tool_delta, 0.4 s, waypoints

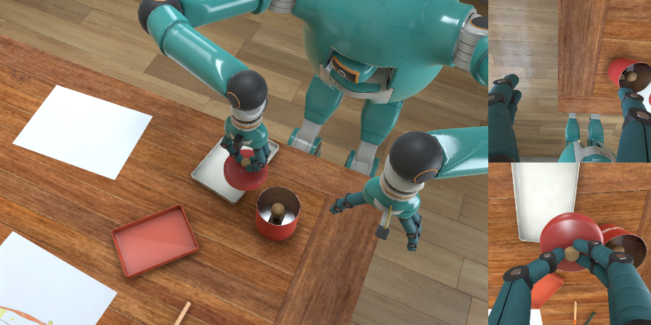R 15 895 548, 0 100 0, 91 0 -42, 11, tips 0 -14 145, 12 13 147, -12 16 146. L 250 807 359, 0 100 0, -91 0 42, 126, tips 0 75 145, 12 -74 147, -12 -74 147. Camera 1042, 1 86 52, 100 -1 0

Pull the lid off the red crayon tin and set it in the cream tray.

R523446558500501500489t500509497i500492497m500494498 L500500500500500500500
